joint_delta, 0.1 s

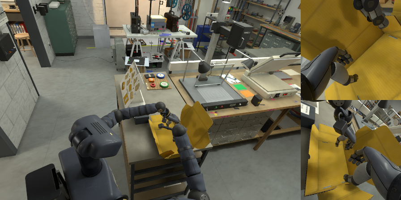R joints 81 17 -65 94 58 -79 36, 574 52 1020, 6 4 -100, 81 58 8, 43, tips 15 18 124, 21 76 126, 4 76 126, -12 76 122, -28 79 110. L joints 65 34 -50 82 62 -72 4, 665 169 930, 2 -2 -100, -85 52 -3, 42, tips 15 -18 124, 21 -75 125, 4 -76 125, -12 -76 122, -27 -78 109. Torso joints 631. Base. Camera 12 -384 1860, 47 62 -63, 83 -56 8

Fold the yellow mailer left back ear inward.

R491484489468497508487501t500500500m500500500r500500500l500499500 L508510513483508502488500t500500500i500500500m500500500r500499500l500500500 B500500500
